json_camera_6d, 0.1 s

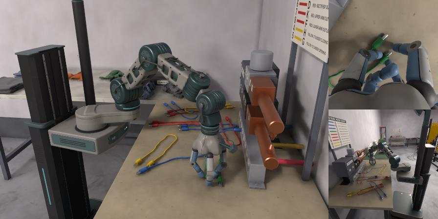R 153 222 983, 2 94 35, -100 -1 9, 17, tips 0 -16 159, 45 0 157, 0 20 158, 23 0 98. Base. Camera 601, -2 -93 -38
{"arm": {"position": [0.153, 0.222, 0.983], "rotation": [-0.091, 0.349, -0.933, -0.996, -0.010, 0.093], "gripper": 0.017, "thumb": [0.000, -0.016, 0.159], "index": [0.045, 0.000, 0.157], "middle": [0.000, 0.020, 0.158], "ring": [0.023, 0.000, 0.098]}, "base": [0.000, 0.000, 0.000]}

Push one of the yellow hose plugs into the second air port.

{"arm": {"position": [0.153, 0.223, 0.984], "rotation": [-0.091, 0.350, -0.932, -0.996, -0.011, 0.093], "gripper": 0.000, "thumb": [0.000, -0.004, 0.158], "index": [0.045, 0.000, 0.157], "middle": [0.000, 0.016, 0.157], "ring": [0.023, 0.000, 0.099]}, "base": [0.000, 0.000, 0.000]}
